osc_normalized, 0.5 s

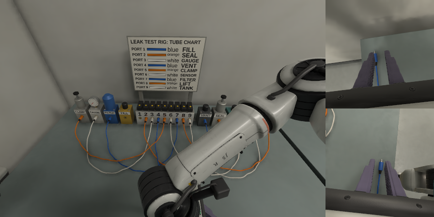R 246 -135 56, -2 -55 -84, -100 4 0, 24. L 285 510 54, 3 54 -84, 100 -4 0, 25. Base. Head 0 38. Camera 156 0 520, 79 0 -62, 0 -100 0

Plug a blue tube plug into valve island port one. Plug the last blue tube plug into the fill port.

[-0.036, 0.002, -0.058, 0.000, 0.000, 0.000, 0.62, -0.070, 0.011, -0.052, 0.000, 0.000, 0.000, 0.62, 0.000, 0.000, 0.000, 0.000, 0.000]
